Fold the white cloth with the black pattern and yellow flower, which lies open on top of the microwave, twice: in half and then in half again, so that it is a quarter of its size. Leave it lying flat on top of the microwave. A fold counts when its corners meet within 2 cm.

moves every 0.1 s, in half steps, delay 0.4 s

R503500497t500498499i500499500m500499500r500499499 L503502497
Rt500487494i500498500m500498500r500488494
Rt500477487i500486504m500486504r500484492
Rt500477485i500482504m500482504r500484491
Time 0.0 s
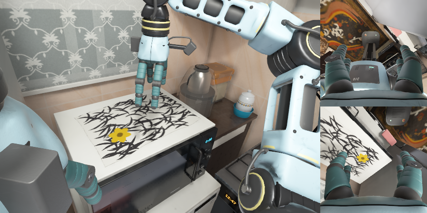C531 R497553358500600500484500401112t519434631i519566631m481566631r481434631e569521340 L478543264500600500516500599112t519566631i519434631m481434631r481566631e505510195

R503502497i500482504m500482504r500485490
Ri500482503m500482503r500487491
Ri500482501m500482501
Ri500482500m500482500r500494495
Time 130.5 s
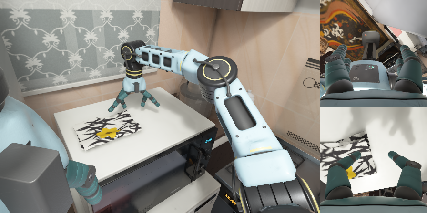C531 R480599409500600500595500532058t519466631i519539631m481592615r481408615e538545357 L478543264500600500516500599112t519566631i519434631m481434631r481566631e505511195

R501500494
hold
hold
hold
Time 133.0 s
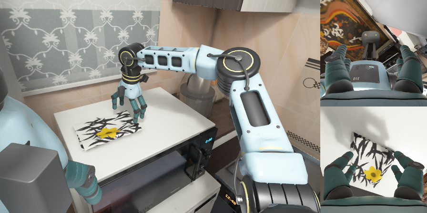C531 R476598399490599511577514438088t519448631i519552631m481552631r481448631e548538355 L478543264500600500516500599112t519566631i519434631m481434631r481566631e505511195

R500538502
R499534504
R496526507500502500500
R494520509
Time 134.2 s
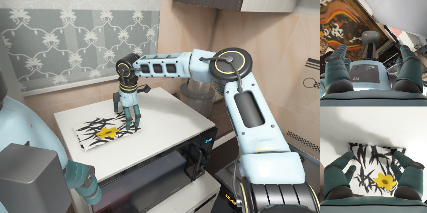C531 R473606401490599514556517419088t519448631i519552631m481553631r481448631e544539356 L478543264500600500516500599112t519566631i519434631m481434631r481566631e505511195

R501512504488506491500m500498500
R501514506482508488500
R501514506482508488500
R501512504484506490500
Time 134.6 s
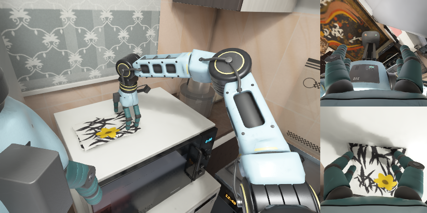C531 R473606402491599513556516419088t519448631i519552631m481553631r481448631e543540356 L478543264500600500516500599112t519566631i519434631m481434631r481566631e505511195

R502510500488504491500i500499499m500497501
R502508498
R502506498497502497500
R502504498
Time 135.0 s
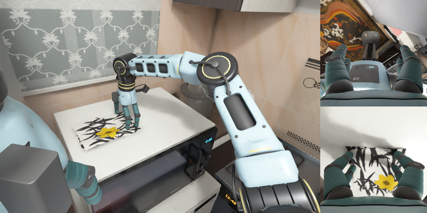C531 R473608403498600503553504415088t519448631i519552631m481553630r481448631e536543356 L478543264500600500516500599112t519566631i519434631m481434631r481566631e505511195

Rm500496501
hold
Ri500500501
Rt500492500r500496501
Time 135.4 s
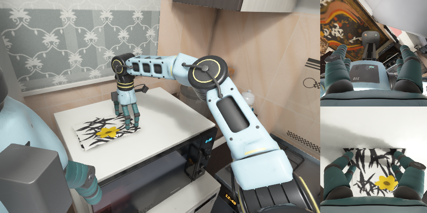C531 R473609403500600499552499415088t519448631i519552630m481553631r481447631e533544356 L478543264500600500516500599112t519566631i519434631m481434631r481566631e505511195

Rt500490500
Rr500496501
Rr500494500
R500504498r500493499
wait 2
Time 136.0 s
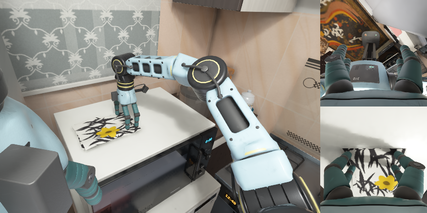C531 R473609403500600499552499415094t519442631i519552631m481552631r481446632e533545356 L478543264500600500516500599112t519566631i519434631m481434631r481566631e505511195

hold
hold
hold
R502500500497500497500
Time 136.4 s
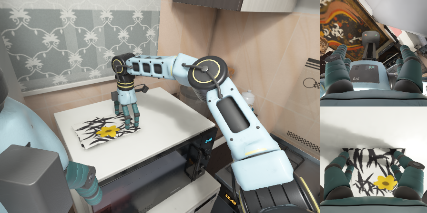C531 R473609403500600499552499415098t519438631i519552631m481552631r481441632e533545356 L478543264500600500516500599112t519566631i519434631m481434631r481566631e505511195

R502498500493500494500
R500494502488500491500
R500492500486500491500
R500492498486500491500
R501494496487500493500
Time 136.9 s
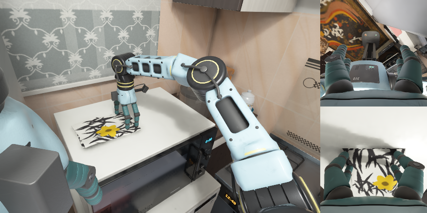C531 R473609403502600498552497415098t519438631i519552631m481551632r481439631e531545356 L478543264500600500516500599112t519566631i519434631m481434631r481566631e505511195

R501492496
R501490494
R503484495
R504478493503500503500
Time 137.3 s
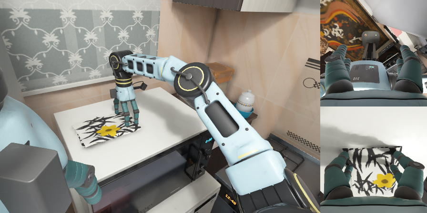C531 R473607404506599490551488415098t519438631i519552631m481550632r481439631e524550354 L478543264500600500516500599112t519566631i519434631m481434631r481566631e505511195

R504470493507500506500
R504462493511500506500
R500454502513500507500
R494450509513500507500
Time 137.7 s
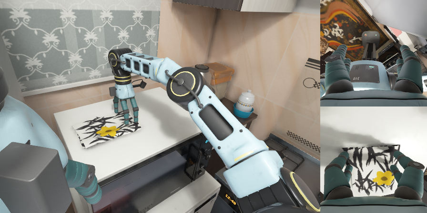C531 R473606404507599488551486415098t519438631i519552631m481550632r481439631e522551354 L478543264500600500516500599112t519566631i519434631m481434631r481566631e505511195

R494462511
hold
hold
hold
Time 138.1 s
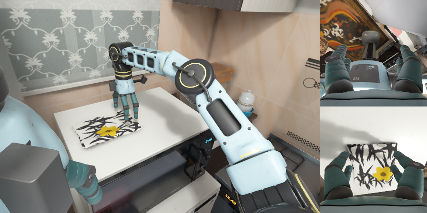C531 R472598404503600495552494415098t519438631i519552631m481550632r481439631e526545353 L478543264500600500516500599112t519566631i519434631m481434631r481566631e505511195

hold
hold
R507480485502498502500t500498500i500513500m500515499r500497500
R512460474503496503500t500496500i500514500m500517499r500495500
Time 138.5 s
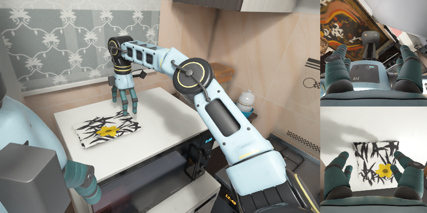C531 R471596406502600496552496415098t519438631i519552631m481550632r481439631e524545353 L478543264500600500516500599112t519566631i519434631m481434631r481566631e505511195

R519438457503494503500m500515499r500496500
R526424444503492503500
R535416432503492503500
R543412421503492503500i500501500
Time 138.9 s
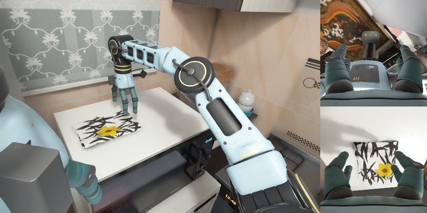C531 R471594405502600497552496415104t519437631i519557632m481555632r481437631e525544353 L478543264500600500516500599112t519566631i519434631m481434631r481566631e505511195

R551416413503492503500
R557420408
R561428407502494500500
R563436407502494500500
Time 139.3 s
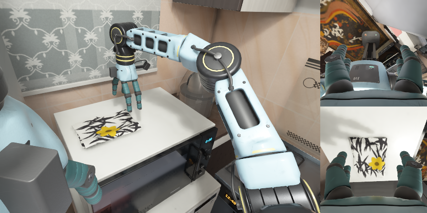C531 R475582397500600499556500417112t519434631i519566631m481566631r481434631e535536352 L478543264500600500516500599112t519566631i519434631m481434631r481566631e505511195

R562448413502494500500
R558458420
R549470433500496498500
R538480445
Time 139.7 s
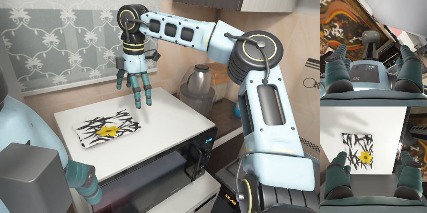C531 R483570383498600502559503419112t519434631i519566631m481566631r481434631e551528349 L478543264500600500516500599112t519566631i519434631m481434631r481566631e505511195

R526488465
hold
hold
hold
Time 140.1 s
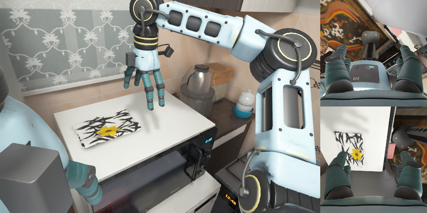C531 R492563371497600504561504421112t519434631i519566631m481566631r481434631e563526346 L478543264500600500516500599112t519566631i519434631m481434631r481566631e504511195

hold
hold
hold
hold
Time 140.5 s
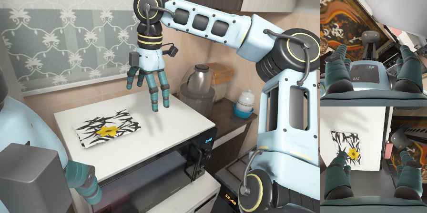C531 R494562368498600503561504421112t519434631i519566631m481566631r481434631e566525345 L478543264500600500516500599112t519566631i519434631m481434631r481566631e504511195

hold
hold
hold
hold
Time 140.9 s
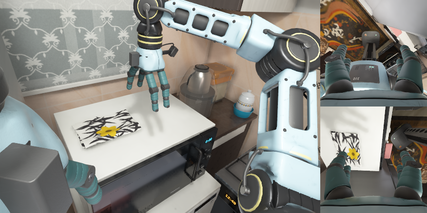C531 R494562368498600503561503421112t519434631i519566631m481566631r481434631e566525345 L478543264500600500516500599112t519566631i519434631m481434631r481566631e505511195

hold
hold
hold
hold
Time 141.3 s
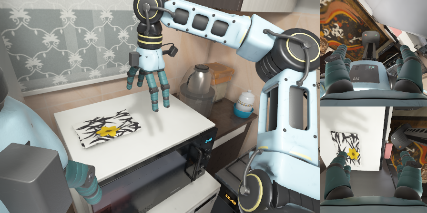C531 R494562368498600503561503421112t519434631i519566631m481566631r481434631e566525345 L478543264500600500516500599112t519566631i519434631m481434631r481566631e505511195

done
